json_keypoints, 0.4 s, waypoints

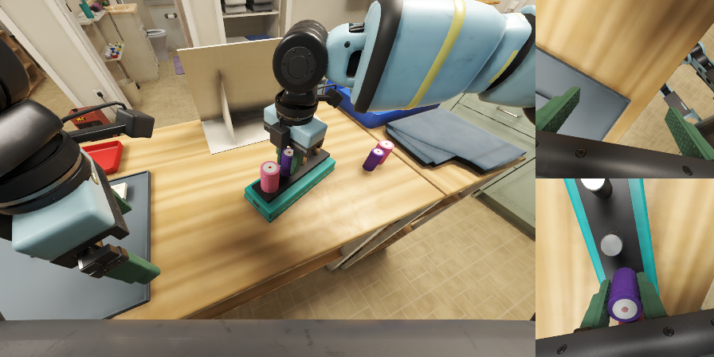R 497 -46 93, 1 0 -100, -74 -67 -1, 31. L 308 185 146, 0 0 -100, -75 -66 0, 110. Base. Head 0 51. Camera 215 0 384, 63 0 -77, 0 -100 0
{"right": {"points": [495.9, -46.5, 213.1, 515.9, -28.9, 93.3, 477.7, -63.3, 92.9]}, "left": {"points": [308.1, 184.2, 266.5, 259.0, 141.4, 146.5, 356.3, 227.6, 146.4]}, "base": [0.0, 0.0, 0.000], "head": [0.000, 0.885]}

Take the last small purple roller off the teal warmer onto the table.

{"right": {"points": [494.7, -46.6, 261.7, 512.5, -30.9, 141.9, 478.7, -61.3, 141.6]}, "left": {"points": [307.8, 184.1, 266.8, 258.7, 141.3, 146.8, 356.0, 227.5, 146.7]}}
